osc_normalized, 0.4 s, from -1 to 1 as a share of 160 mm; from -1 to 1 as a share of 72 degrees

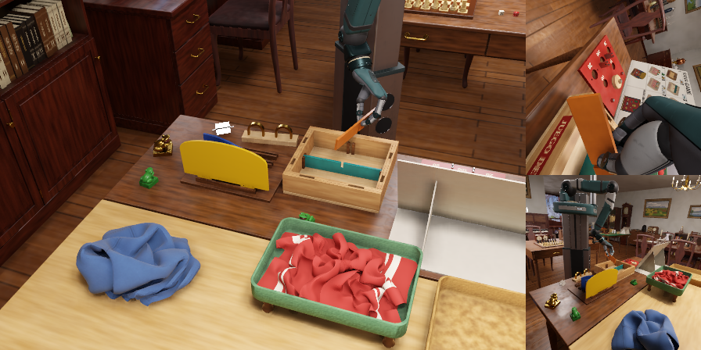R 110 348 130, 46 21 -86, -49 87 -6, 1, tips 16 39 124, 20 54 125, 4 55 125. Base. Camera 789 1472 972, -25 -74 -62, -93 35 -5

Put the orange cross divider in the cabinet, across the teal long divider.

[0.000, 0.000, 0.000, 0.000, 0.000, 0.000, 0.99, 0.000, 0.000, 0.000, 0.000, 0.000, 0.000, 0.000, 0.000, 0.000, 0.654, 0.055, 0.143]
